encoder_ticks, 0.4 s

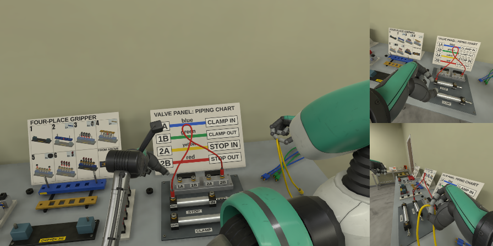R joints 46 70 -41 112 126 -41 -7, 463 -132 1138, -11 74 -67, 82 45 36, 0, tips 17 38 106, 19 54 108, 7 45 63, -10 43 56, -22 42 51. L joints -9 62 42 133 84 -76 56, 399 290 1187, 17 -62 -77, -96 -27 0, 10, tips 15 -29 124, 15 -65 125, 7 -44 74, -10 -40 66, -21 -39 59. Torso joints 326. Base. Camera -272 415 1673, 85 -26 -45, -32 -95 -6
2572,2845,1580,3318,3480,1587,1965,0,17,38,106,19,54,108,7,45,63,-10,43,56,-22,42,51,1940,2748,2529,3560,2999,1179,2691,10,15,-29,124,15,-65,125,7,-44,74,-10,-40,66,-21,-39,59,326,0,0,2048

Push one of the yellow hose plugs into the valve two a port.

2686,2866,1472,3400,3192,1722,2424,0,19,46,102,20,46,104,7,45,63,-10,43,55,-21,42,51,1917,2776,2366,3596,2795,1301,2850,10,15,-28,124,15,-65,125,7,-43,74,-10,-40,66,-21,-39,59,326,0,0,2048
